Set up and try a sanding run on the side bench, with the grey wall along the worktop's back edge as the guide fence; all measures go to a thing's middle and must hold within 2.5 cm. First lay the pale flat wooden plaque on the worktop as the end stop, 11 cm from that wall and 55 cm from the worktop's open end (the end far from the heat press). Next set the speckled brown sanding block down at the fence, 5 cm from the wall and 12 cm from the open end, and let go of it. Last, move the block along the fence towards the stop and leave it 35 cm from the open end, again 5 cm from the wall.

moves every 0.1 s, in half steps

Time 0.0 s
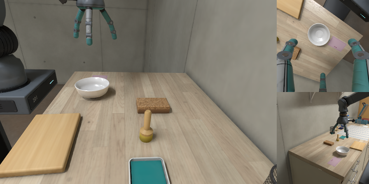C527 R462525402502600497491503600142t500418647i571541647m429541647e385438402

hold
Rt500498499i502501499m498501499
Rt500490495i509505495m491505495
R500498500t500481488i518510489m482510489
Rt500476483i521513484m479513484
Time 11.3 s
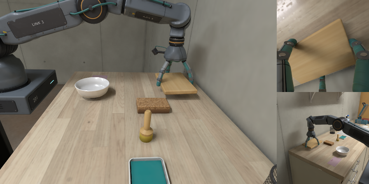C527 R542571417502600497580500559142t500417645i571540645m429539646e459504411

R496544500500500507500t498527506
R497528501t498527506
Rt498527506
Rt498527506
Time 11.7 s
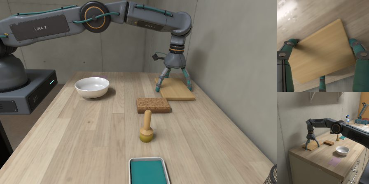C527 R542577417499600497580503560142t500417645i571540645m429539646e461510411

Rt498528506
Rt498527506
R498498499498500499500t498527506
Rt498527506
Rt498527506
Rt498527506
R498500499t498520506i492494504m521484506
Rt499507502i497498501m506493503
R501500498498502499500t500499500i501500500m499500500
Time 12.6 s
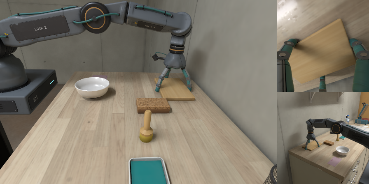C527 R542577417499600497580503559142t500417645i572540645m429540646e461510411

R505500496498512496500t500497499i502501500m497500499
R509500494497522493500t500495498i504502499m496501498
R513496489495522490500t500492495i508506495m491505494
R519492488494514487500m491506494
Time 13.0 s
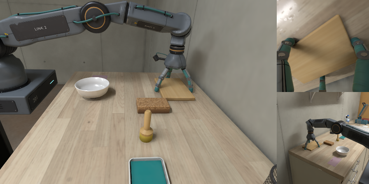C527 R543577416501600496585502553142t500411643i577543643m425542644e461510411

R526488485492506483500t500497498i505505496m496504497
R531488484489502479500t500501501i500501500m500501500
R534488479487502476500i498499501
R537486471485500474500t500503502i497498502
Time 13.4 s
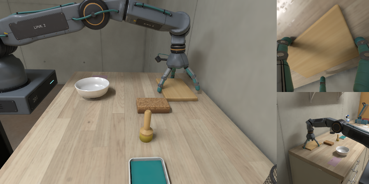C527 R547576414508599491586497550142t500407640i581547640m420546641e460507412

R535486451485500474500t500503502i496498502m501500501
R533488431486500477500t500503502
R525490410490500482500t500503501i496498502
R517494396492500486500i496497502
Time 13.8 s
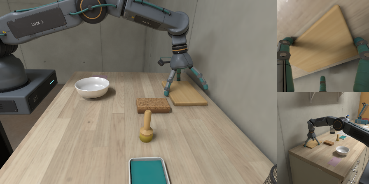C527 R553574405522596483586490551142t500410642i580546641m421545642e459502409

R511494390494500487500
R509496386495500490500i497497503
R506496387495500490500t500499500
R506496387495500490500
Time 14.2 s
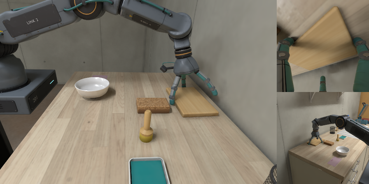C527 R555573390527594481585486551142t500411642i579545642m421545642e458499401

R506494387495500490500i497498502
R508492388494500491500
R509494386494500491500i498499501
R508494383494500491500
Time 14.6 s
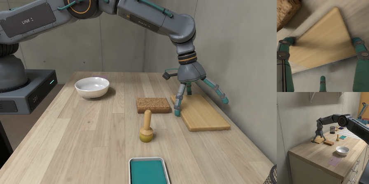C527 R556572373531593478584484552142t500409642i578544643m421545642e457498392

R509494381495500490500i498499500
R510492380495500490500i498499500
R510492384495500490500i499500500
R508492390495500490500
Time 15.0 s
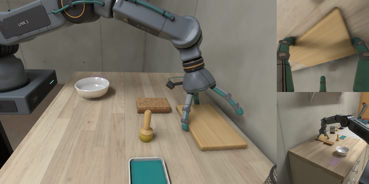C527 R558572353536590475583481552142t500409642i577544642m421545642e457501383

R506492403
R504492416495500492500i499500500
R503496434
R501496452
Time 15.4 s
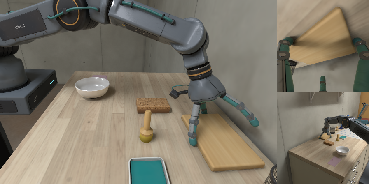C527 R559571339539588474582479553142t500409642i578545642m421545642e457505376

R500498469i500500501
R498498485499500497500
R499498495i499499501
hold
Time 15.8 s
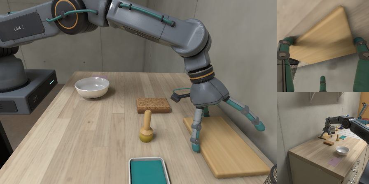C527 R559571335540587473582478553142t500410642i580547641m421545642e456507374

hold
Ri498498501
hold
hold
R498496499
Ri497498502
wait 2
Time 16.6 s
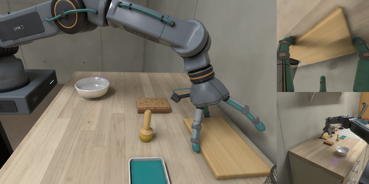C527 R559571335541587473582478553142t500409642i578545642m421545642e456507374

R497496501
R495488501503504499500
R490470505507512500500
R484452514514520497500
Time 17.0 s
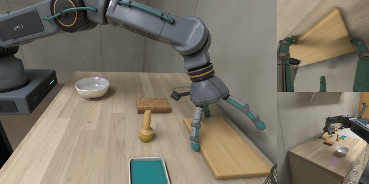C527 R558569335540588473584477550142t500410642i577544642m421545642e456506375

R478438521521530496500
R470434531525536494500i500500499
R461440537528540496500i502501499
R455448543528542496500t500512505i491495504m512493505
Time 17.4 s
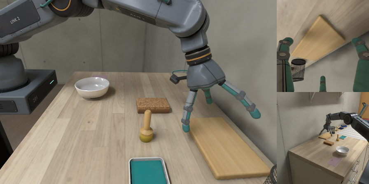C527 R555561339538589477589470533142t500410642i577544642m421545642e453497376

R450462544529542494500t500513505i492496505
R447474545529542494500i491495504m511494504
R444482546529542494500t500505501i490494501m510494501
R441488546531542495500t500502500i489494500m511494500
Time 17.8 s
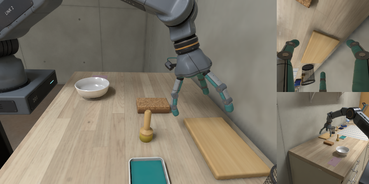C527 R546556346537592483593464505134t500423647i564537647m436537647e447484379

R441488546531544495500t500502500i490494500m510494500
R441490546531544495500t500506500i490494500m510494500
R441488546529544494500t500510500i496498500m504497500
R442490544529542494500t500510500i496498500m504498500
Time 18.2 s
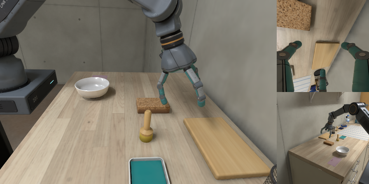C527 R536555353536593489590462477113t500431647i555532647m446531647e441474381

R442490544529542494500t500510500i497499500
R445492544531542495500t500501500i496498500m504498500
R442492544531542495500t500506501i486492500m514492500
R441492546531542495500t500502500i499499500m501500500
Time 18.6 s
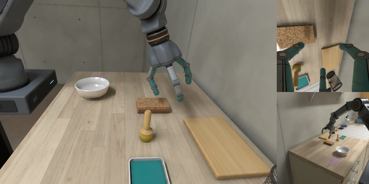C527 R527555360537593496581465452097t500438648i547527647m454527647e434466384

R438490544529542494500i499499500m501500500
R439494542529542494500t500501499i506503500m493504500
R443502540528540496500
R450514535525536497500
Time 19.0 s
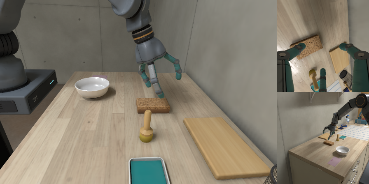C527 R518555367540592501567472431102t500440647i551529647m449530647e427459386

R461528525523532497500
R473536517518528497500
R484542507515522498500
R492536502511516497500
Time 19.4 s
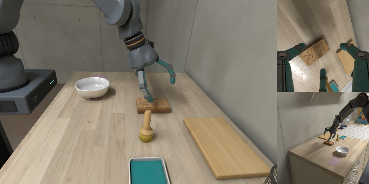C527 R514561370542591504555478420103t500440647i551530647m448530647e426458387

hold
hold
R500502500
hold
hold
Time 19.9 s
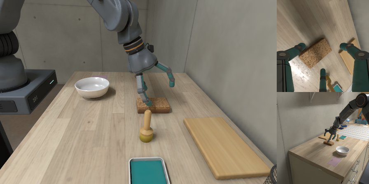C527 R513563370542591505553480418103t500440647i551530647m448530647e427459386

hold
R497512501
R496528502
R495540501
R496544500500498500500
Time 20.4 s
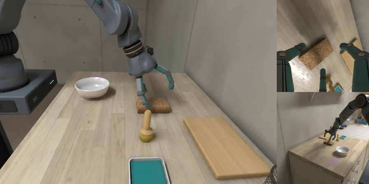C527 R513566370542590505553480418103t500440647i551530647m448530647e428460386

R496542500
R497536498
R497524498
hold
